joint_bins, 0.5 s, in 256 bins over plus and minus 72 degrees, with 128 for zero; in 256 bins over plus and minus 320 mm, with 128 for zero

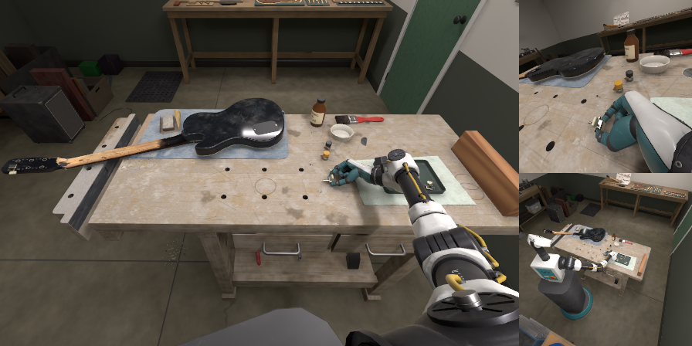R joints 21 43 54 97 -58 -13, 510 -445 15, 17 75 -64, 97 -23 0, 8, tips 15 29 124, 16 61 125, 7 44 66, -9 40 58, -21 39 53. Torso joints 461. Base. Head -18 48. Camera 66 -30 662, 64 -20 -74, -31 -95 0

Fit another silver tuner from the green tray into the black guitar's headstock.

121 134 159 117 132 152 0 127 124 129 127 131 130 128 128 127 128 128 128 128 128 128 128 128 128 128 128 128
